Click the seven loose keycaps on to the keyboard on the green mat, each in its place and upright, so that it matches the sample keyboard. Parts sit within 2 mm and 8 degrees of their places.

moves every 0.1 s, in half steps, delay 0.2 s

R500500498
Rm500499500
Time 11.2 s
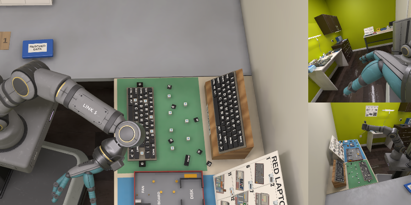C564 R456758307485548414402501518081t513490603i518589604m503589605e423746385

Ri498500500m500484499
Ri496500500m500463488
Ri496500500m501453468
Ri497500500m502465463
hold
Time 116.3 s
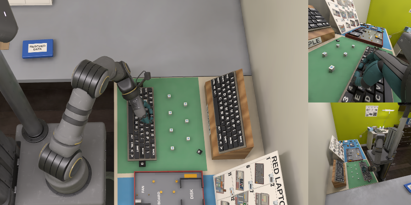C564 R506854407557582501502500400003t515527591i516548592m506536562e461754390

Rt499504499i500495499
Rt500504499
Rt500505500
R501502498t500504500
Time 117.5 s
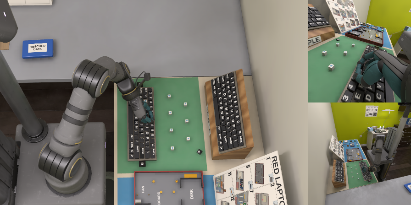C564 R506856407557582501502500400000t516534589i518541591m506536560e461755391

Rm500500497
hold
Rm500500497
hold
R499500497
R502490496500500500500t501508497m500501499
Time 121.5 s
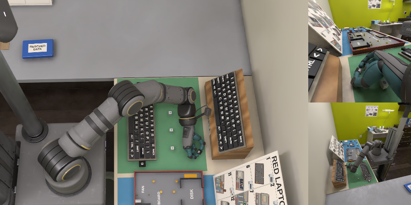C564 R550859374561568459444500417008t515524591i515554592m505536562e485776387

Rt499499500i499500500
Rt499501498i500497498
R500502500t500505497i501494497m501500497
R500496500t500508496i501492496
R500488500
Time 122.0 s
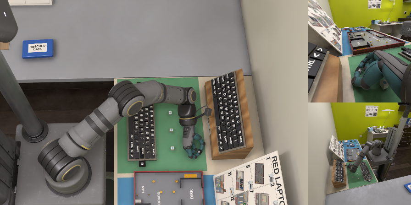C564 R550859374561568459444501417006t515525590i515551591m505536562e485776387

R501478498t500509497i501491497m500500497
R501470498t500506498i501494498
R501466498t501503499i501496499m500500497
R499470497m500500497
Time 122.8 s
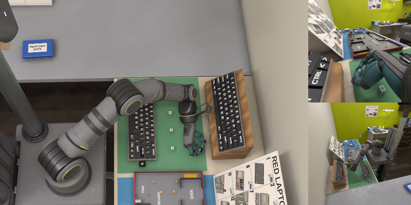C564 R550853374561568459444501417005t515525590i516550592m506537555e484771386

hold
R500490504500492500500t500502499i500497498
R500484509498484499500i500498499m500500501
R501478518499472497500t500501499
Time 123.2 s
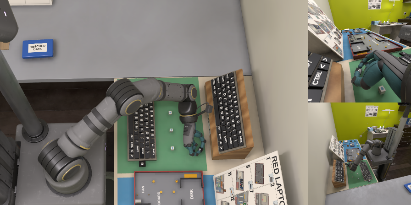C564 R550853374561568459444501417006t515526590i515550592m506538554e484771386

R500480524499462497500m500499502
R499482530499454497500
R498484532499450497500m500500502
R496486533499446497500
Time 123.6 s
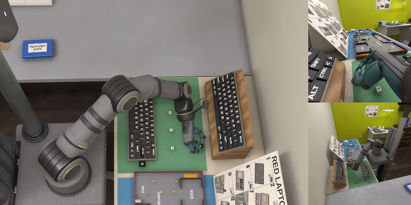C564 R550849378568567471460501408006t515525590i515550592m506537556e480766386

R496488533499446497500e457460507
R493490534499446497500
R494492532501446498500
R493492530501446498500
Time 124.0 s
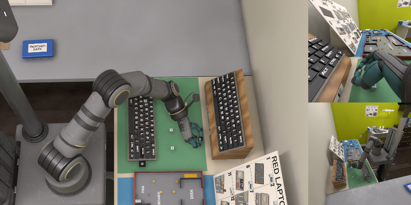C564 R550848383574566488484500401006t515525590i515550592m506537557e475761387

R493492530501446498500
R493494530501448498500
R491494529501448498500
R492496527501450498500
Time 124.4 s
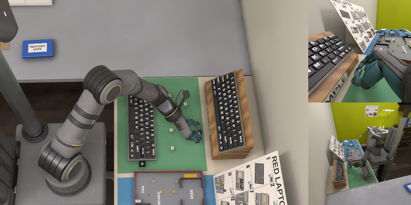C564 R549846389575565510513500401006t515525590i515550592m506537557e469755387

R491496524501452498500
R489498524500454500500
R490496522500456500500
R490496522500458500500
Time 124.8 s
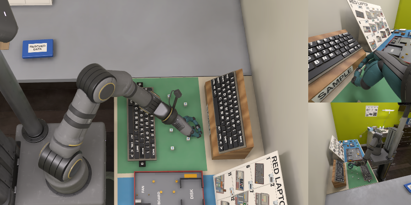C564 R548846395570564532542500409006t515525590i515550592m506537557e465751386

R491496520500458500500
R489498519502460501500
R490498517502460501500
R489498519502460501500
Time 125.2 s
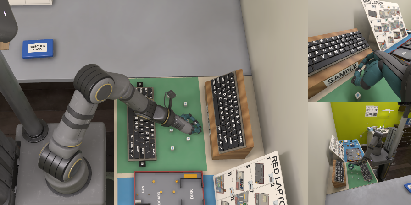C564 R546845398562564545559500419006t515525590i515550592m506537557e464749384

R489498519500458500500
R486498520499458502500
R486498520499458502500
R486498520499458502500
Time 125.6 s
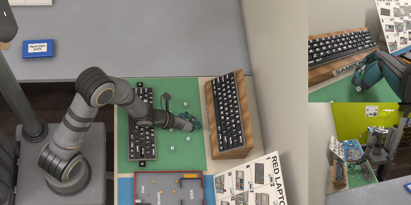C564 R544845402549564559577500436006t515525590i515550592m506537557e466747380

R485498519500456500500
R485496519500456500500
R484498517500456500500e516496474
R483498519499456502500e515496476
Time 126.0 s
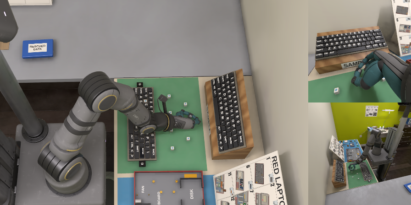C564 R541845406534565568589500455006t515525590i515550592m506537557e469746375

R483498519499456502500
R483498519499454502500
R483498519497454501500
R481500518497454501500
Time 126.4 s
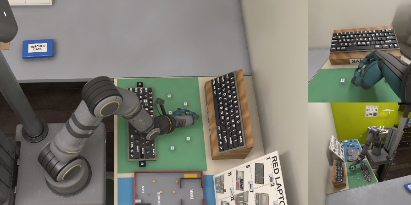C564 R538845409519566573597500474006t515525590i515550592m506537557e470745373

R479500517497454501500
R477500516498454499500
R476498518498452499500
R475500517497452501500
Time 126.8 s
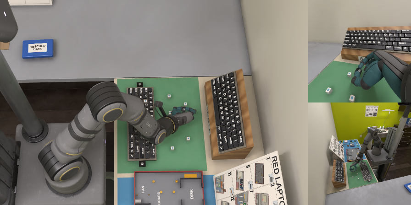C564 R534845412501567574600500499006t515525590i515550592m506537557e473745369

R475500517497452501500
R475500517496452500500
R473500516496450498500e513512501
R470500517496448498500
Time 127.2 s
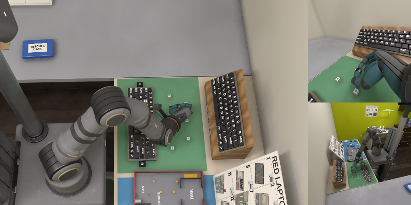C564 R530845415482568571597500524006t515526590i515550592m506537557e476746366

R468502516496448498500
R468502518496448498500
R467502516496448498500
R467502516495446498500
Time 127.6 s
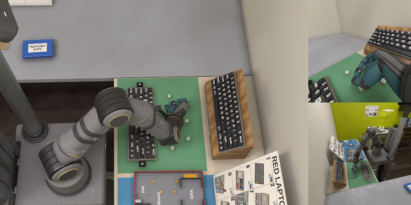C564 R524845418463570561585500552006t515526590i515550592m506537557e479749367

R464502517495446496500t500502500i501497498
R462502516495446496500
R460502515497446497500
R460504515497446497500
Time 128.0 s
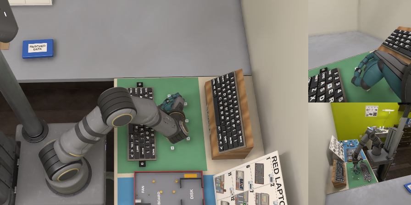C564 R519846420450572548569500572006t515525590i516550591m506537557e480751368

R458504514496446494500
R457506513496444494500
R455506512497444492500
R455508512499444493500
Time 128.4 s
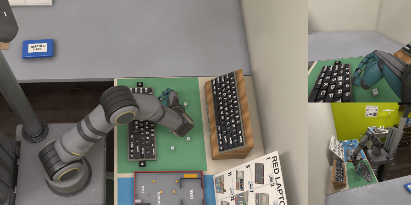C564 R512847422440574530546500589006t515525591i516550591m506537557e481753370

R455510512499446493500
R458512510499450493500
R461514509499456493500
R469516506500464496500
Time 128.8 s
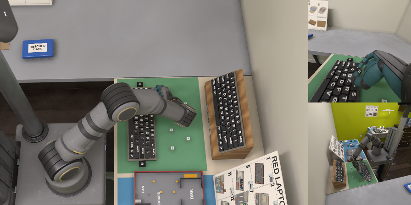C564 R505848424437577511517500599006t515525591i516550591m506537557e482756374

R476516504500474496500
R484512501501484498500
hold
hold
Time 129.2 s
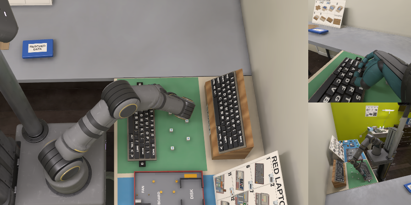C564 R500851424439579499498500600006t515525591i516550591m506537557e482759377

Ri500498500
hold
hold
R501508498500498500500t500504498i500497499
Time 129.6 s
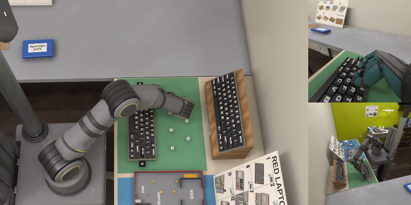C564 R499851424439579498496500600006t515525591i516550591m506537557e482759378

R503518499t500505498m500500499
R503522499t500506498i500496498m500500498
R503520499
R501514498i501495498m500500498
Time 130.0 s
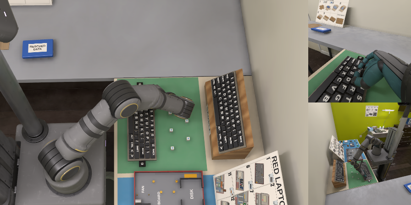C564 R499853424439579497495500600006t515525591i515550592m506537556e482760378

Rt501504498i501496498
R501504498t500501499i500499499m500500501
R500502500t500499500i500501500m500500501
Ri500502500
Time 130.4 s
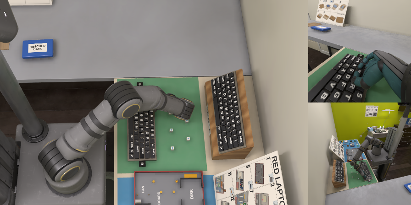C564 R499855424439579497495500600006t516525591i515550592m506537554e483762379

Rt499498500i499503500
Rt499497500i499504500
Rt499495500i499505500
Ri499505501
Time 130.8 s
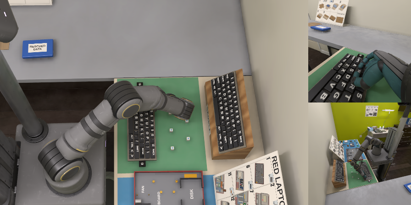C564 R499855425439579497495500600008t516524591i515551591m506537555e483762379

Rt499496501
Ri499504502
R499498497
R499494497t499500500i500501501m500499507
R499492497t499504499i501497499m500499506
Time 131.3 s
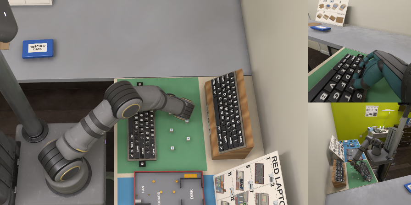C564 R499855425439579497495500600014t515520591i514555591m506537555e483762379

R498492499t500508497i501493497m500500502
Rt500510497i501490496m500500497
R501496498t500508497i501492497m500500497
Rt500500502i500499503m500500503
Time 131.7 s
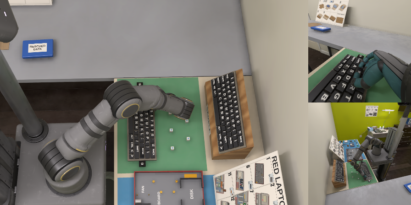C564 R499854425439579497495500600007t515524589i515551590m506536560e483762379

R501498498t500499502i500499503
Rt500500503i500498503
Rt500503501i500496501
Rt500505500i500496500
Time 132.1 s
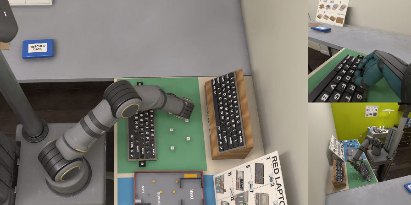C564 R499854425439579497495500600001t515528590i516547591m506536561e483761379

Rt500505500
Rt500505500
R501502498t500504500
R501506498t500500499i500498499
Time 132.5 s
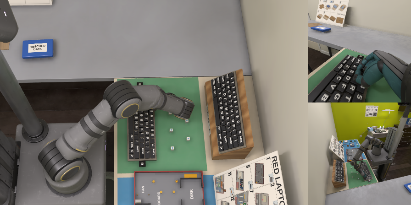C564 R499854425439579497495500600000t515532591i516543592m506536562e483761379

R501508498t501504497i501494496m500500499
R501510498t501507495i502491494m500500497
R501510498t501509495i502491494
R501512498m500500497
